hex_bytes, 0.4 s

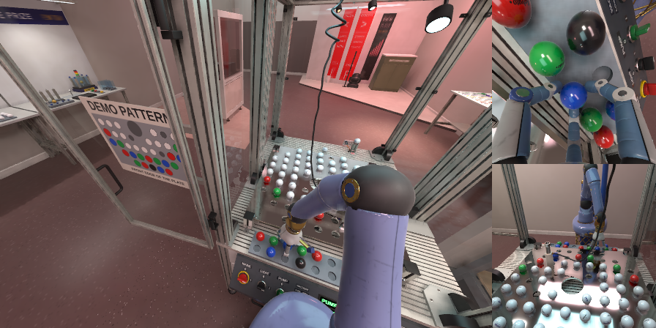R 185 748 343, 0 100 1, -99 0 -16, 39, tips 0 -29 146, 24 14 146, -23 13 146. Base. Head 20 39. Camera 778, 0 63 78, 100 0 0

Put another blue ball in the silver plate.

7FC7FE7D6800800800D6B80082D7F77C77E17EB8337DE7EA800800800800800
